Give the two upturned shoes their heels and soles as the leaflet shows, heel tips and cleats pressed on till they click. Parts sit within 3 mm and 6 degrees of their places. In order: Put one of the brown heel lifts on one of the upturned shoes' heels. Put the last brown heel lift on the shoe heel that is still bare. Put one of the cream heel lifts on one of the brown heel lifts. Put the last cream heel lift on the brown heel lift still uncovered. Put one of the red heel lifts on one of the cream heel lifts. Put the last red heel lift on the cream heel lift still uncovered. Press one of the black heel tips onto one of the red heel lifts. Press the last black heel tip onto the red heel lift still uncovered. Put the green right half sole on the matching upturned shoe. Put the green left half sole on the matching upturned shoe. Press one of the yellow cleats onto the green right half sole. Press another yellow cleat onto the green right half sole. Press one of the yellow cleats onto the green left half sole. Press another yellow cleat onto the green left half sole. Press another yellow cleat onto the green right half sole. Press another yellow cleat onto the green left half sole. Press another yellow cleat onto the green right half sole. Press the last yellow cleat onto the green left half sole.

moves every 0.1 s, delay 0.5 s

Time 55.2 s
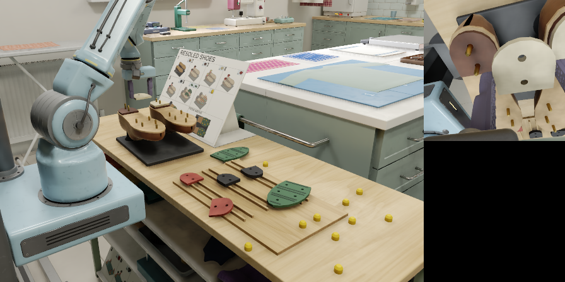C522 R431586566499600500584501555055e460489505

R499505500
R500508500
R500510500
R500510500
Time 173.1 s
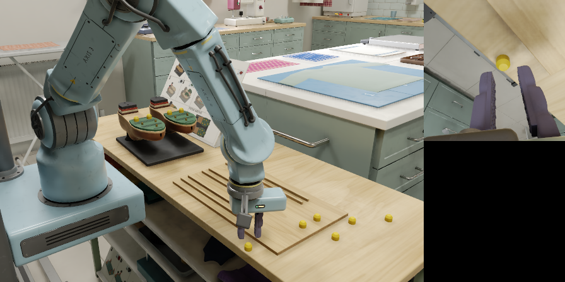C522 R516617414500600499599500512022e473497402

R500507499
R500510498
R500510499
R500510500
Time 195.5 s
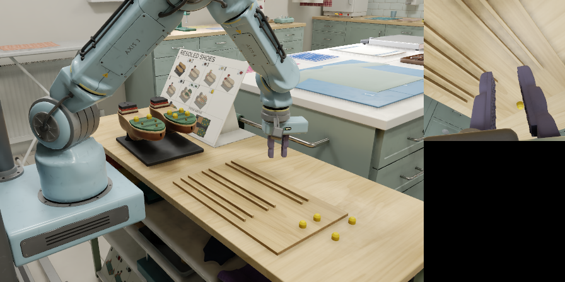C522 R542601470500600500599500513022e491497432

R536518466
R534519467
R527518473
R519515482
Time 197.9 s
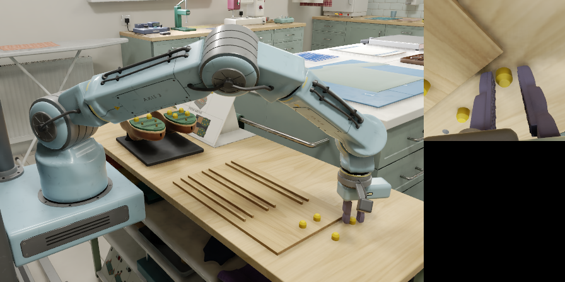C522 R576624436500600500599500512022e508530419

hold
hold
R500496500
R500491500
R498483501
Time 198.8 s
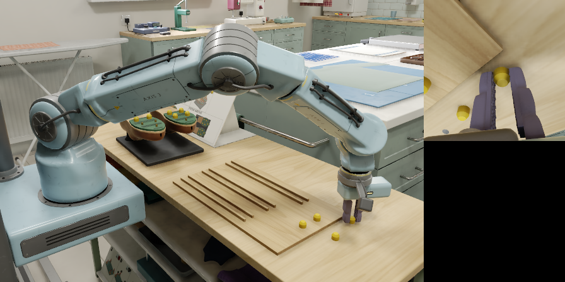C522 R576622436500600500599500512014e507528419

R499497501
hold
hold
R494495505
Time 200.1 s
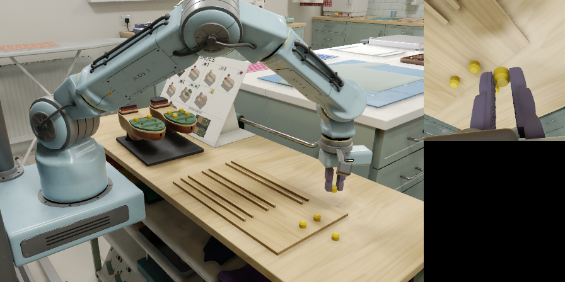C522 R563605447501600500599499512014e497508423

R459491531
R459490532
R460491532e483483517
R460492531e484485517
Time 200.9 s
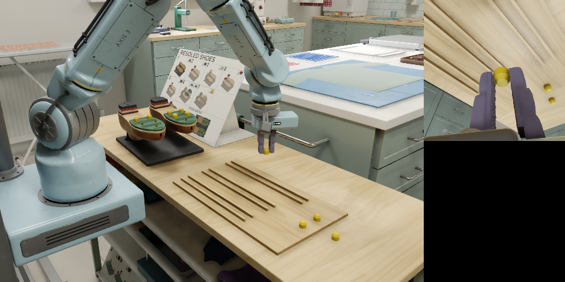C522 R527594475501600500599499512014e480486437

R460495532
R460496531
R459496532
R461497532
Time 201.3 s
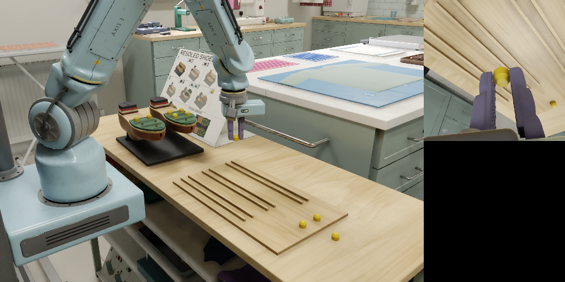C522 R509591489501600500599499512014e473480446

R460498532
R460499532e492499523
R459500532e494501524
R461501531e495502526
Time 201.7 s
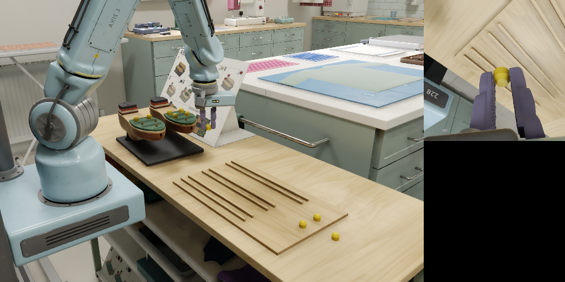C522 R491589503500600500599499513014e466476457

R463503530e496503527
R466505528500500500500
R475506520
R484505512
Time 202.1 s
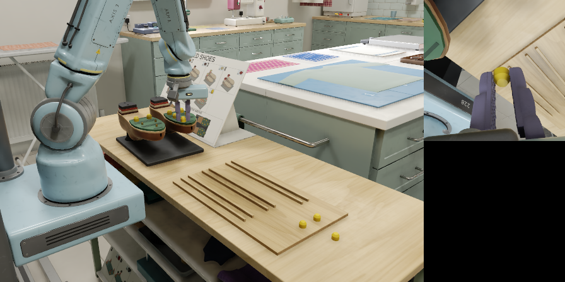C522 R473588518500600500599500513014e462475467

R492503506
hold
hold
hold
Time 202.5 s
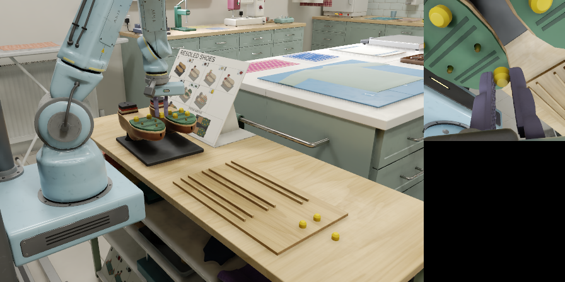C522 R457590531500600500599500513014e460476479

R501501501
R502503501
R502504500
R501505500
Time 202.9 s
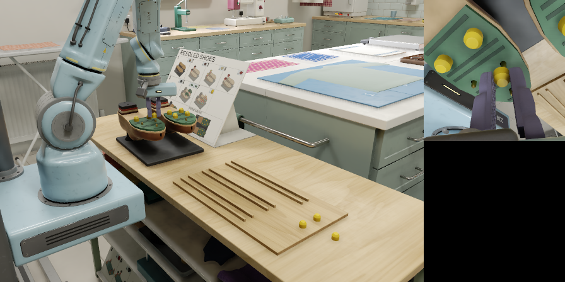C522 R454591533500600500599500513014e460477481

R500506500
R500507500
R500506500
R500506500
hold
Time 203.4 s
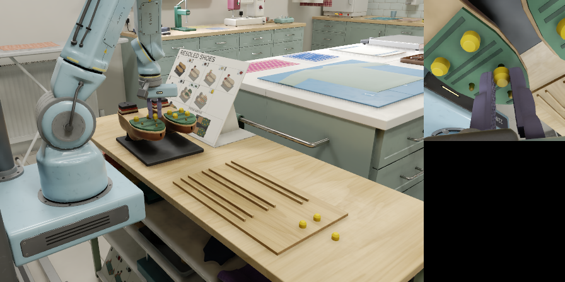C522 R455592533500600500599500513014e461478482

hold
R500501500
R500499500
R500498500
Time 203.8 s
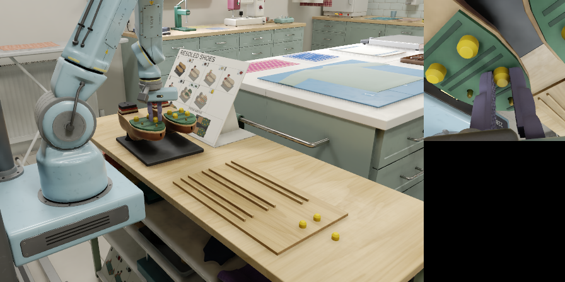C522 R455595533500600500599500512014e461478484

hold
hold
hold
hold
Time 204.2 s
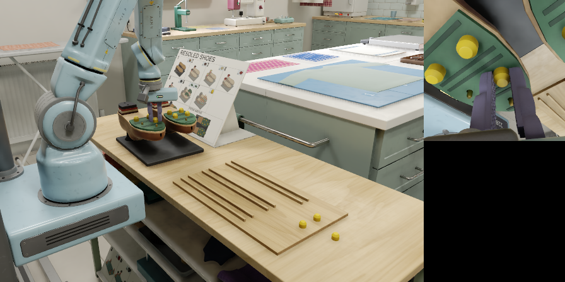C522 R455595533500600500599500512014e461478483

R500498500500500500515
R500498500500500500507
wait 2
R500499500
R500498500
R499494500
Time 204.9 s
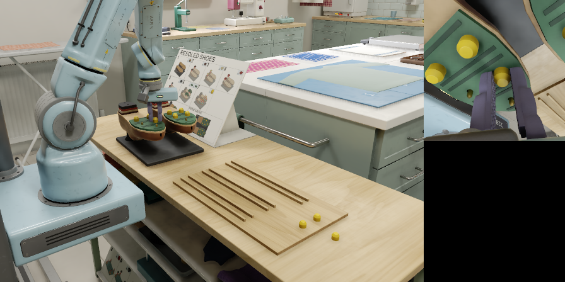C522 R455594533500600500599500513022e461478483

R500487499
R505485495
R513488487
R523494478
R532498470
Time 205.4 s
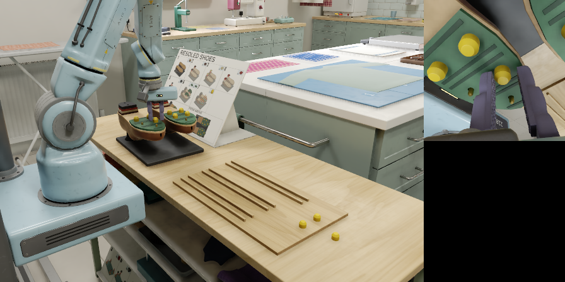C522 R455594533500600500599500513022e460478482

R537501465e508499471
R539502463
R540504461
R539505462
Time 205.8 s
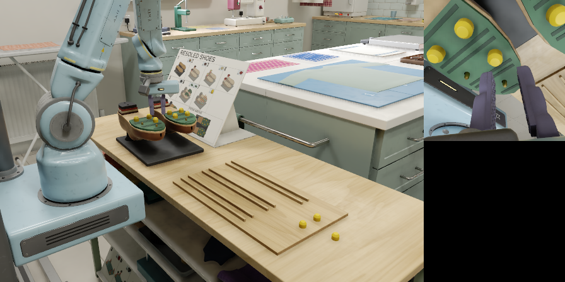C522 R459588529500600500599500513022e459474474

R539506463
R539507464
R540508463
R540507463e517510473
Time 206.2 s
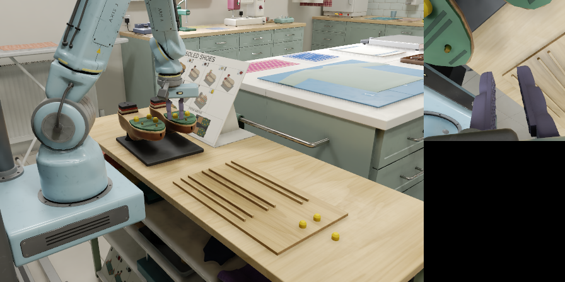C522 R476588513500600501599500512022e462474461

R539508463
R539509464500500500500
R540510464
R540510463
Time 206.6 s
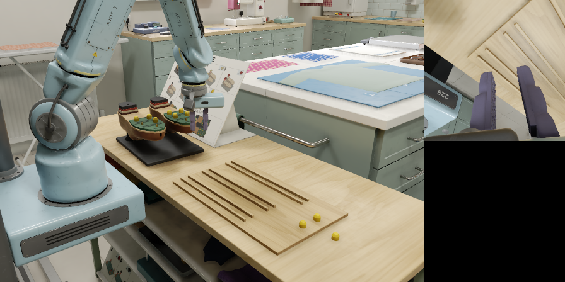C522 R493591496500600500599500513022e468477450

R539511464
R539511464
R539512464
R539513464e517524475
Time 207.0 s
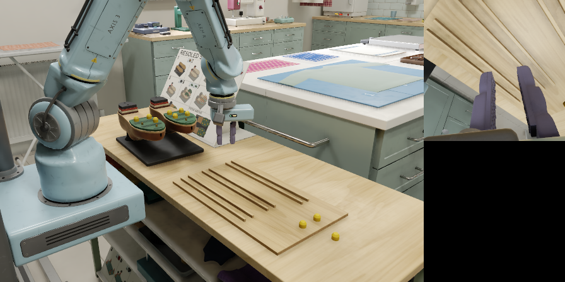C522 R511595480500600500599500513022e476483438

R539515464
R539517464
R537519466
R534520468
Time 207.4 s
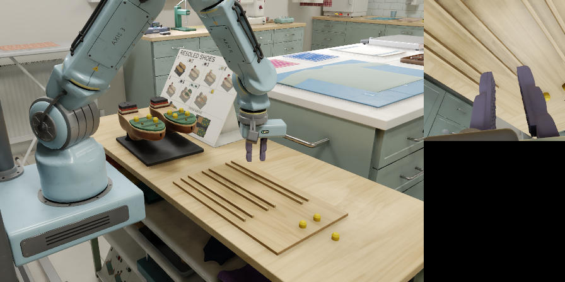C522 R529600463500600500599500513022e484491428

R528518474
R519515483
R510510491
R504504497
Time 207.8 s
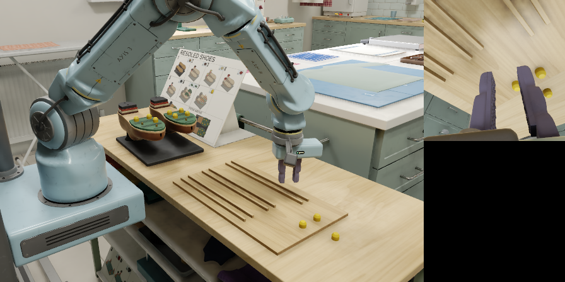C522 R546607447500600500599500512022e492503419

hold
hold
R500500500
R500502500
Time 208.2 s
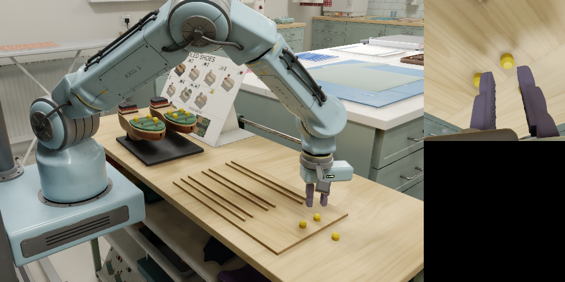C522 R556615437500600500599500512022e497512415

R499506501
R498510501
R499511501
R499510500
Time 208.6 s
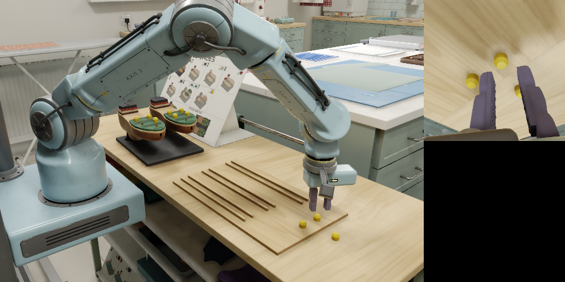C522 R557615436500600500599500513022e497512415

R500508500
R500505500
hold
hold
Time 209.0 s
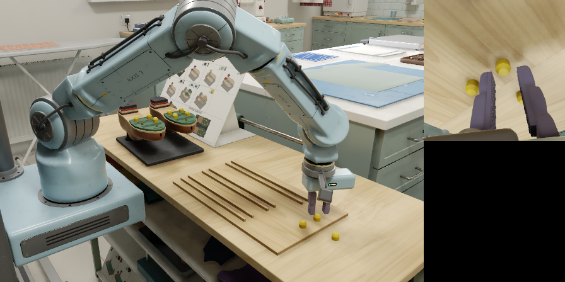C522 R556619437500600500599500512022e498514415

R500500500
hold
R500500500500500500478
hold
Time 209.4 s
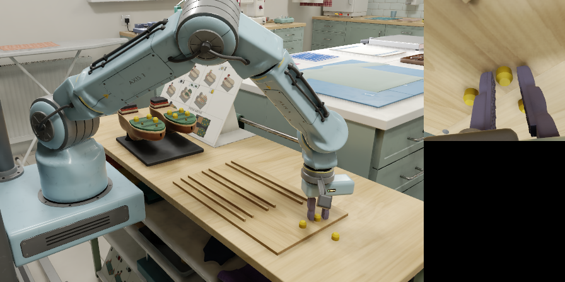C522 R556621437500600500599500512022e499515415

hold
hold
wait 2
R500498500
R500495500
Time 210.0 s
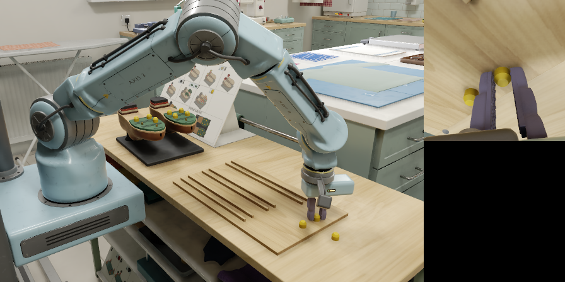C522 R556622437500600500599500512015e499515415

R499488501
R497480503
R495478504e490486498
R494480504e490488498
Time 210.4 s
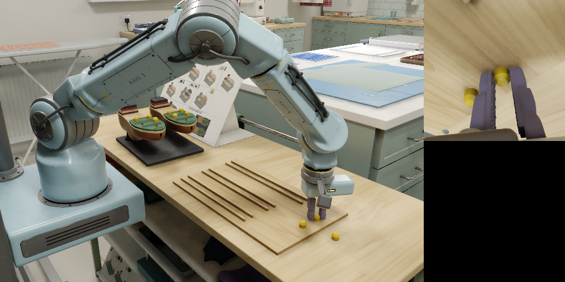C522 R556621437500600500599500512015e499515415

R496487503e493491500
R498495502e498496501
Re500499500
hold
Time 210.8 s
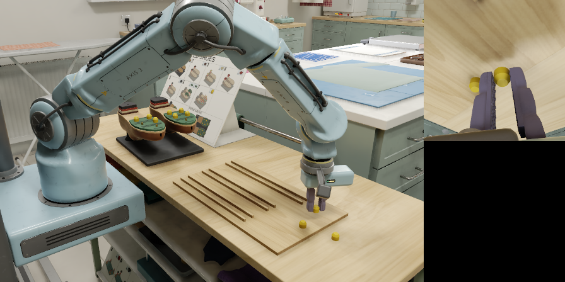C522 R555614438500600500599500513015e496510415

hold
R495494504
R488488510
R479482517
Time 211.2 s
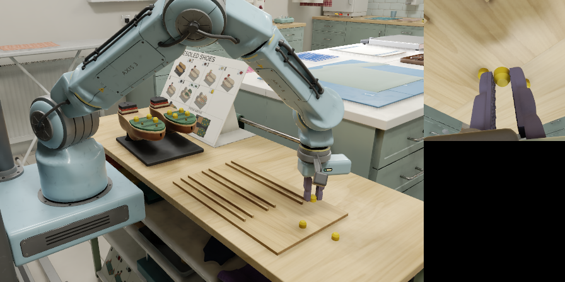C522 R554610439500600500599500512015e494508415

R471480523
R465480528
R462481530
R461483531
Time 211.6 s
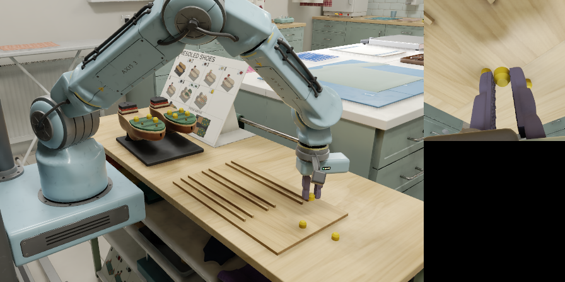C522 R551608441500600500599500512015e492505417

R460484532
R461486532
R461487532e479481517
R460488532
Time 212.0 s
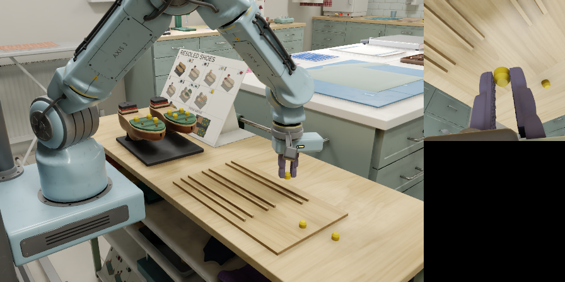C522 R537599452501600500599499512015e483493423

R461490531
R460490533
R461491532
R460492532
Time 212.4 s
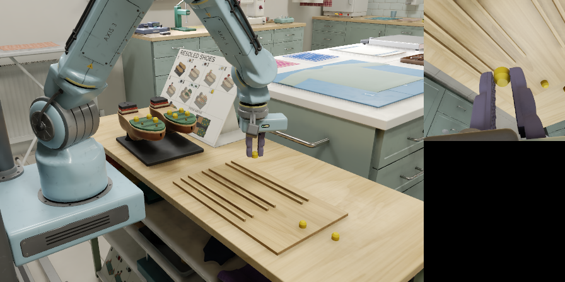C522 R519592467501600500599499513015e474483432

R459493532
R459494533
R460494532e485493519
R460496533e487495518
